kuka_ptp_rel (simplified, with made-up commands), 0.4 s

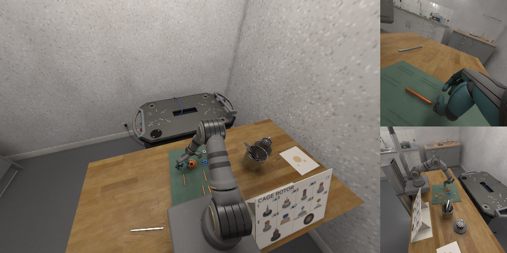R joints 9 58 0 95 -135 -63 63, 389 67 55, -43 10 -90, 14 99 5, 5, tips 15 27 90, 15 52 91, 6 37 62. Torso joints 592. Base. Camera 17 134 817, 67 -21 -71, -30 -95 0

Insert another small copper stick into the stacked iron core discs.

PTP_REL {A1 0.46, A2 0.41, A3 0.19, A4 2.22, A5 0.60, A6 1.84, A7 -2.12}
GRIP(4.5)
